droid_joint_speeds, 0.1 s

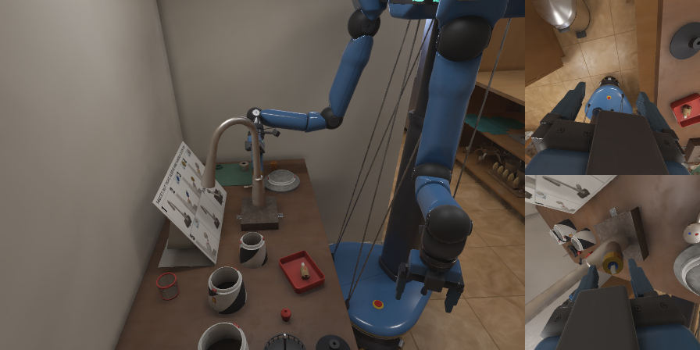R joints 17 9 92 45 -98 19, 519 -183 162, 20 68 -71, -39 -61 -69, 56. L joints 50 7 102 0 -110 1, 331 520 146, 0 0 -100, 78 -62 0, 94. Torso joints 727. Base. Camera 803 867 780, -24 -82 -51, -95 30 -4

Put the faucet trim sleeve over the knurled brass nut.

[0.14, -0.01, 0.17, 0.04, -0.19, -0.16, 0.41, 0.00, 0.00, 0.00, 0.00, 0.00, 0.00, 0.00, 0.000, 0.000, 0.000, 0.00]
